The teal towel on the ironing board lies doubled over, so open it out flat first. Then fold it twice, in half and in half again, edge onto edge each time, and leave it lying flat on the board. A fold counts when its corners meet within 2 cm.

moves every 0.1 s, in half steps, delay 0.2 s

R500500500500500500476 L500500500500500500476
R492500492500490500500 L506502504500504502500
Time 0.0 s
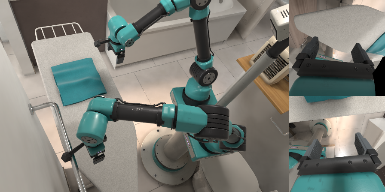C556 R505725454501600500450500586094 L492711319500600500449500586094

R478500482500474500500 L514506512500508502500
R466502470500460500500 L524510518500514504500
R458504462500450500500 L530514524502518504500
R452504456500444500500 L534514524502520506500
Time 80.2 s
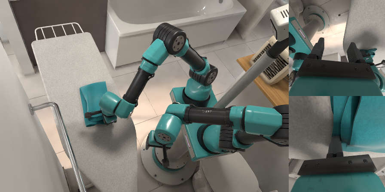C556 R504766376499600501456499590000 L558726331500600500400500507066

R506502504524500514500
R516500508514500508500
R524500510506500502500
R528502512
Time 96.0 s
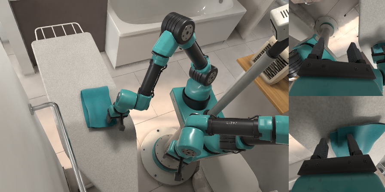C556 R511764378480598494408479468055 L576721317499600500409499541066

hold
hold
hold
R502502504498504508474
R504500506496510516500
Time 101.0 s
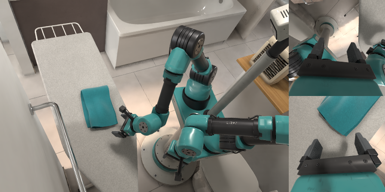C556 R518752365438573528539498592094 L576721317499600500409499541066

hold
R498500500512496490460
R492502500522490478460
R488502498530486470460
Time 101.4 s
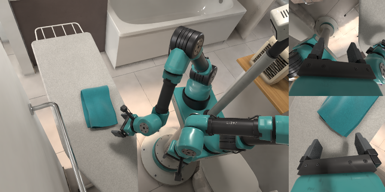C556 R517752366437572529540499591094 L576721317499600500409499541066

R488502500534482466500
R488502498536480462500
R486500498536480460500
R484502498534480458500
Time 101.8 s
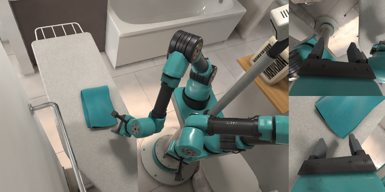C556 R515753366451578540526469592059 L576721317499600500409499541066

R482502500532482458500
R480506500530482456500
R478510500528480458500
R472522506520484468500
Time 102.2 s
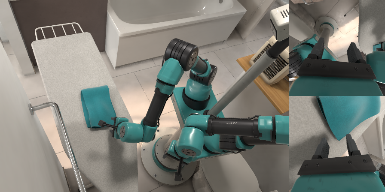C556 R511753366470579554499443582051 L576721317499600500409499541066

R470534512512492480500
R476536518506496490500
R484532524
R488516526
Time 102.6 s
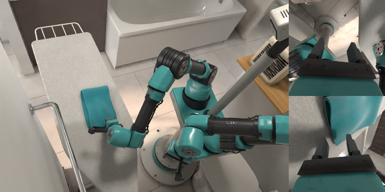C556 R506759367481577561478436574051 L576721317499600500409499541066

R490504526
R492496524
R492492522
R494486518
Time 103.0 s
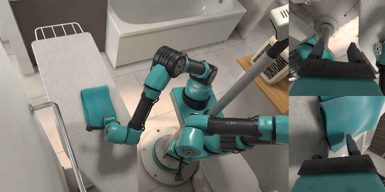C556 R503762373481577561477436573051 L576721317499600500409499541066

R496482514
R498486506
hold
hold
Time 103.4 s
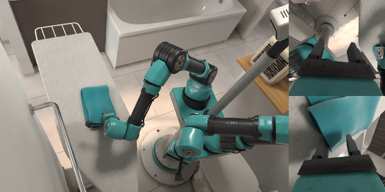C556 R502759376481577561477436573051 L576721317499600500409499541066

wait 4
R502498498512500504500
R502494494524500506500
R500494494526500508500
R500492500526500508500
